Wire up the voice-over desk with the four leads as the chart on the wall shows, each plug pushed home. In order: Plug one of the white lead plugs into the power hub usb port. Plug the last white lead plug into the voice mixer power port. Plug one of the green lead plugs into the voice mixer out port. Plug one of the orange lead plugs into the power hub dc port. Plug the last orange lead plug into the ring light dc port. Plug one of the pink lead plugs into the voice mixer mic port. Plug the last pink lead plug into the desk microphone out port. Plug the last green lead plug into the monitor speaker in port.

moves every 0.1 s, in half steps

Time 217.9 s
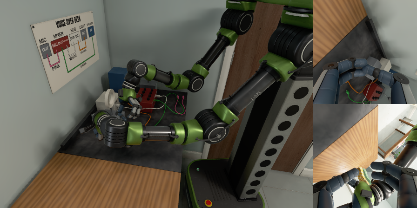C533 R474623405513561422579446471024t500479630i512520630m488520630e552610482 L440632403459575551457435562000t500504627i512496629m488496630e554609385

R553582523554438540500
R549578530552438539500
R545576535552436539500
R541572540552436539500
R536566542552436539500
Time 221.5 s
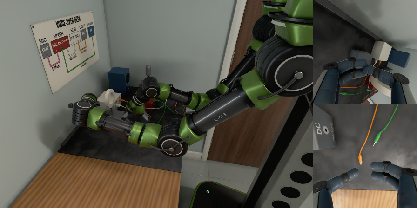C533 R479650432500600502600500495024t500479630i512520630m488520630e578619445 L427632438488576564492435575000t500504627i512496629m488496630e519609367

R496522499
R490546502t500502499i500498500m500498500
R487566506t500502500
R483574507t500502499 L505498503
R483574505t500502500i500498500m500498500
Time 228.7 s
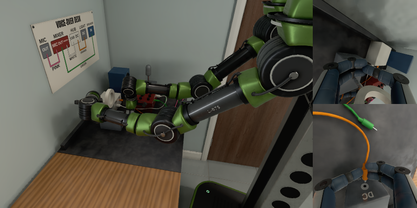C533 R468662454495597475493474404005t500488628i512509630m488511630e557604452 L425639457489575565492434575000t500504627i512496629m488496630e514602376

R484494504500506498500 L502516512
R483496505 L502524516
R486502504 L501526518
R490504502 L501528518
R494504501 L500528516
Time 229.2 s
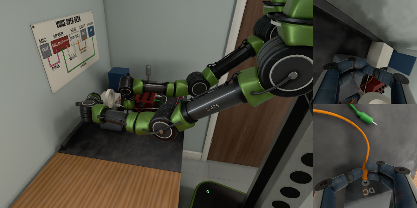C533 R465663455496597475490474404005t500488628i512509630m488511630e553600452 L424644459489575565492434575000t500504627i512496629m488496630e512600378

R494500501 L502526512
R494498501 L501520508
L503514504
hold
Rt500503499i500497499m500497499 L504500499
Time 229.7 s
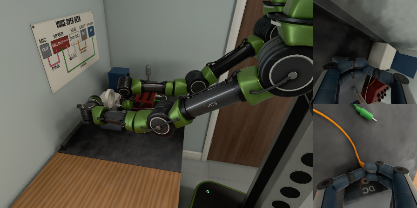C533 R464663455495597475490474404000t500492627i512506629m488507628e552598452 L424648461489575565492434575000t500504627i512496629m488496630e510597380

hold
Rt500501503i500498502m500498502
Rt500501503
Rt500500503i500502502m500501502
R506500501506496501500t500499501m500502501
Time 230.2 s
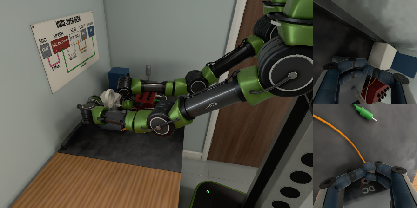C533 R464663455495597475490474404000t500493629i512505631m488506630e551598452 L424648461489575565492434575000t500504627i512496629m488496630e511597380

R514506500517490505500t500496500i500505500m500505500
R520510499528482508500t500493500i500507500m500507500
R526514498534478511500t500487500i500513500m500513500
R526514498534478511500t500494500i500507500m500506500
R524516498530480512500t500489500i500511500m500511500
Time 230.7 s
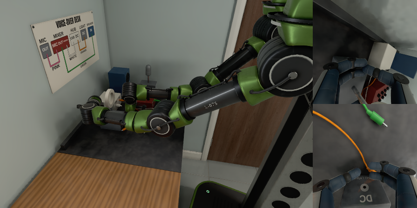C533 R467665455492599492503492400016t500483630i512516631m488516631e558605449 L424648461489575565492434575000t500504627i512496629m488496630e511597380

R518520501522486509500t500493500m500507500
R512524500513490506500
R508528501
R504530499
R502526500
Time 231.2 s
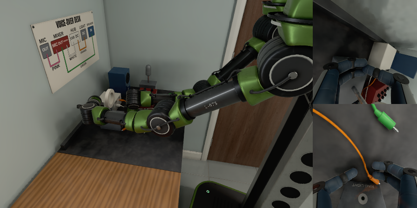C533 R469671455490599499508500400030t500476630i512523631m488523631e562609447 L424648461489575565492434575000t500504627i512496629m488496630e510597380

hold
R502506500
hold
Rt500505500i500495500m500495500
hold
Ri500495500m500495500
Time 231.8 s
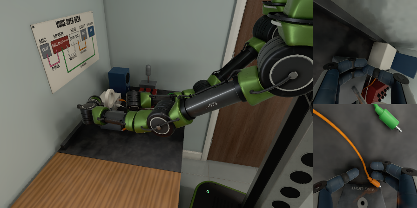C533 R469672455489599499508500400022t500480629i512519630m488519631e562609447 L424648461489575565492434575000t500504627i512496629m488496630e510597380

Rt500505500i500495500m500495500
Ri500495500m500495500
Rt500504500i500495500m500495500
Rt500504501i500495500m500495500
Rt500504501i500495500m500495500
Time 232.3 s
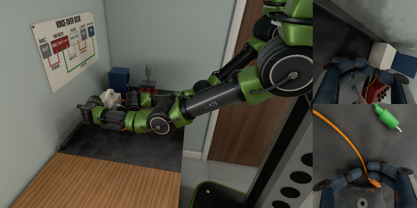C533 R469672455489599499508500400009t500486629i512512630m488512631e562609447 L424648461489575565492434575000t500504627i512496629m488496630e510597380

Rt500504501i500495500m500495500
Rt500504500i500495500m500495500
Rt500505500i500495500m500495500
Ri500495500m500495500
Rt500504500i500495500m500494499
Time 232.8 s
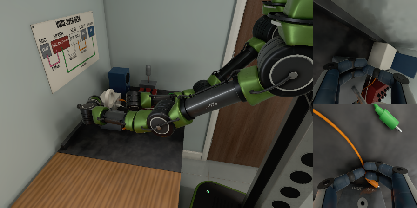C533 R469672455489599499508500400000t500491629i512506631m488507632e562609447 L424648461489575565492434575000t500504627i512496629m488496630e510597380

Rt500505500i500495500m500494499
Rt500501500i500495499m500494499
R504500499t500503498i500497498m500497498
R508496497500498500500t500506496i500495496m500495496
R515490492500494498500t500508495i500494496m500494496
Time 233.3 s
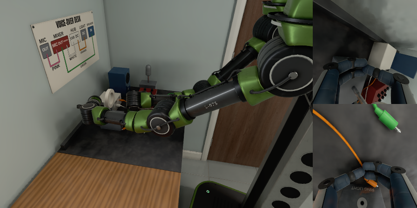C533 R469672455490599499509500400000t500492630i512504631m488505631e562609447 L424648461489575565492434575000t500504627i512496629m488496630e510597380

R524488486500486498500
R531488479500476498500
R537492476502470498500t500506496i500495497m500495497
R538496474502466498500t500504498i500497498m500497498
R538496472502464498500i500497499
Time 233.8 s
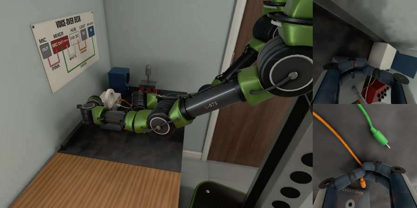C533 R475670451492600498525500403000t500492629i512504631m488504631e569614446 L424648461489575565492434575000t500504627i512496629m488496630e510597380

R538498472500462498500
R538496470500462498500
R534498474502468498500t500503498i500498498m500499498
R524496482502478498500t500497499i500504499m500505499
Rt500490500i500512500m500512500
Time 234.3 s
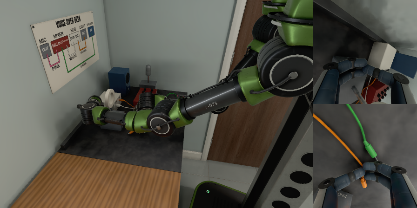C533 R481670446494600497545500411000t500491629i512506630m488506630e577619445 L424648461489575565492434575000t500504627i512496629m488496630e510597380

Rt500487500i500515500m500515500
hold
Ri500507500
hold
hold
R502494500500496500500
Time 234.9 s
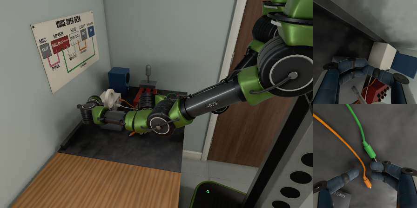C533 R481670445494600497546500411023t500479629i512519631m488519630e578619445 L424648461489575565492434575000t500504627i512496629m488496630e510597380

R501480496501486496500
R499466492503474493500
R494460485505458493500
R489460479505446495500
R486464476504436497500
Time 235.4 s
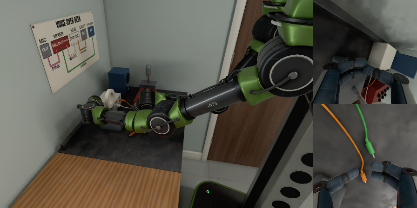C533 R480665443498600499562500421023t500479629i512520631m488520630e577619445 L424648461489575565492434575000t500504627i512496629m488496630e510597380

R486464474504432497500
R486466474502430498500
R486470476502438498500
R491478483502458500500
hold
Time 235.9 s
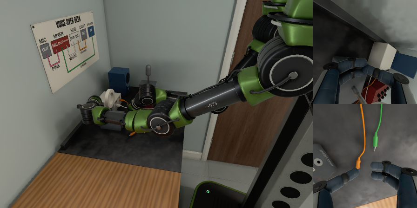C533 R477659439500600500589500454023t500479629i512520631m488520630e577618445 L424648461489575565492434575000t500504627i512496629m488496630e510597380

hold
hold
hold
hold
R493518507500518500500t500501500i500499500m500499500
R484536513502538498500t500502499i500498499m500498499
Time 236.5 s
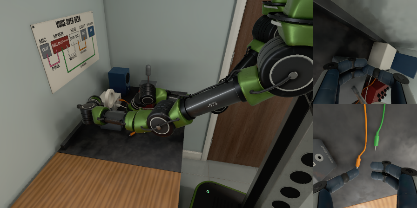C533 R477659438500600501590500456023t500479629i512519631m488520630e576618445 L424648461489575565492434575000t500504627i512496629m488496630e510597380

R476552516504552497500t500501500i500499500m500499500
R476554514506554497500t500502499i500498499m500498499
R483550511504540497500t500500501i500499500m500500501
R493544507t500503499i500498499m500498500
R499538504502510500500t500501501i500499501m500499501
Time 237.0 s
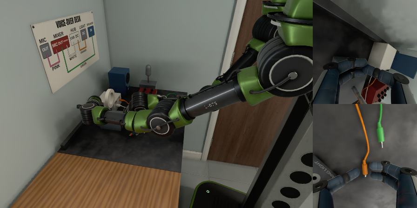C533 R473669441503600502573499432019t500481629i512517630m488518630e569614443 L424648461489575565492434575000t500504627i512496629m488496630e510597380

R503534504t500502500i500499500m500499500
R502522502t500502501i500498501m500497501
Rt500504500i500495500m500495500
R504510499t500504501m500495500
Ri500495500m500495500
